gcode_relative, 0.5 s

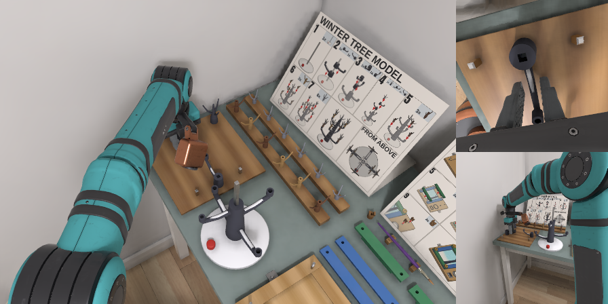R 739 -97 32, 0 0 -100, 50 -87 0, 22. Base. Camera 67 -217 925, 58 -1 -81, -2 -100 0

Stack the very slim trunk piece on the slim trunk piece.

G91 G1 X0.1 Y-0.2 Z-4.5 A0.0 B0.0 C0.0 S0.2
